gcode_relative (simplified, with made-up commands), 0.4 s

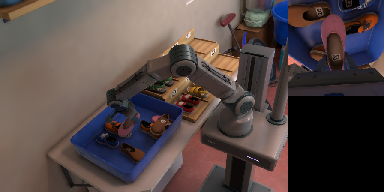R 297 -429 153, -44 -5 -90, -15 -98 13, 50. Base. Camera 1026 307 1076, -59 -52 -61, -58 80 -12

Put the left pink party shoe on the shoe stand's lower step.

G91 G1 X-100.4 Y40.8 Z-0.5 A-4.0 B-5.0 C-11.3 S40.4
